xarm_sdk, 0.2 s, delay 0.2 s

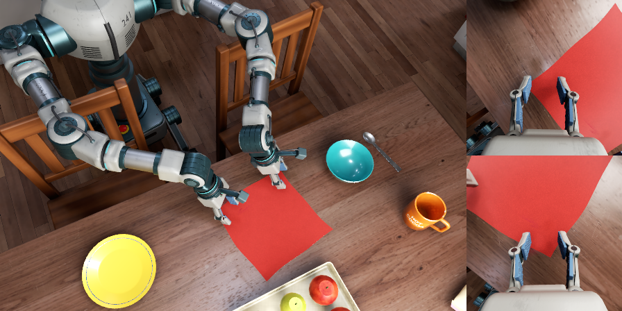R 742 44 779, 34 25 -90, 59 -81 0, 50. L 734 230 777, 28 33 -90, 76 -65 0, 48. Camera 1042 -183 1856, -36 27 -89, 55 84 3
right.set_servo_cartesian([741.9, 43.6, 779.2, -179.9, -25.3, 36.3])
right.set_gripper_position(446)
left.set_servo_cartesian([733.7, 230.3, 776.7, -180.0, -25.7, 49.6])
left.set_gripper_position(422)

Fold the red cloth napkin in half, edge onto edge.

right.set_servo_cartesian([742.5, 46.5, 760.2, -180.0, -25.5, 37.3])
right.set_gripper_position(341)
left.set_servo_cartesian([734.4, 229.5, 756.6, -180.0, -25.5, 49.6])
left.set_gripper_position(315)
